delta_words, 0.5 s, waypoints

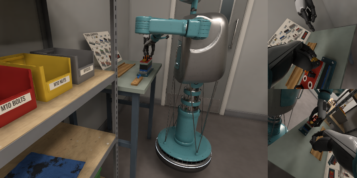R 116 200 1507, 3 99 11, -29 12 -95, 0, tips 32 78 95, 29 110 121, 6 40 64. L 124 243 1311, -1 100 0, 66 0 -75, 20, tips 23 -30 123, 25 -63 125, 6 -67 125. Base. Camera 1210, 1 37 93, 100 -3 0

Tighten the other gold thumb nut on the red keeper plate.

R right 0t500500500i500500500m500499501 L left 1 near 1 ccw 4 open 15t492508501i499491500m500496500 B500500500
